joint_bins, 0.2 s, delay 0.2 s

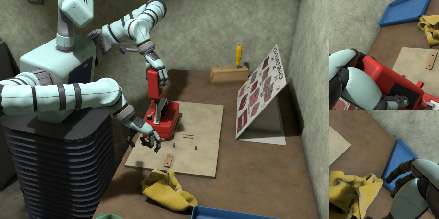R joints 123 98 -104 120 -121 67 -143, 530 -318 172, 0 0 -100, 100 -3 0, 42, tips 13 2 98, 13 76 99, 6 36 62. L joints 129 48 -80 111 108 -86 98, 473 -37 251, 1 0 -100, -91 41 -1, 35, tips 20 -13 104, 18 -63 105, 5 -59 104. Torso joints 155. Base. Camera 834 -1054 769, -27 82 -50, 95 30 -1

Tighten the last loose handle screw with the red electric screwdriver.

128 128 128 128 128 128 128 132 128 128 128 128 128 128 128 128 128 135 126 122 127 132 122 146 66 128 128 128 129 128 127 128 128 128 128 128 128 128
